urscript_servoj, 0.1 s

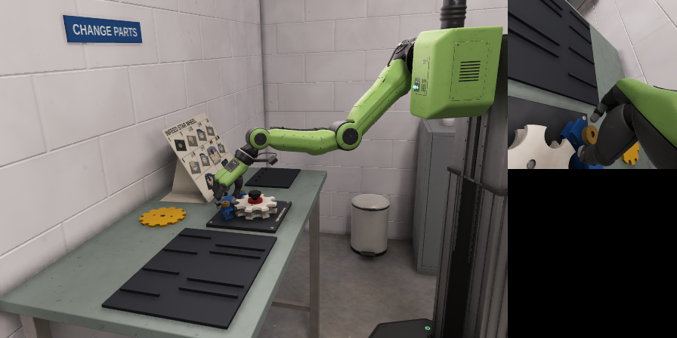R joints 42 -10 57 -59 -38, 709 -49 67, 18 -22 -96, 81 59 1, 25, tips 15 19 124, 15 75 126, 7 44 74, -10 40 66. Torso joints 785. Base. Camera 717 1096 512, -8 -95 -29, -99 10 -5
servoj([0.7320, -0.1771, 0.9971, -1.0374, -0.6567])
rq_move(189)
set_thumb([0.015, 0.019, 0.124])
set_index([0.015, 0.075, 0.126])
set_middle([0.007, 0.044, 0.074])
set_ring([-0.010, 0.040, 0.066])
set_torso([0.785])
set_base([0.000, 0.000, 0.0000])

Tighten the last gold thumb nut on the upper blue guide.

servoj([0.7173, -0.1808, 1.0149, -1.0207, -0.7750])
rq_move(188)
set_thumb([0.015, 0.020, 0.124])
set_index([0.015, 0.074, 0.125])
set_base([0.000, 0.000, -0.0002])
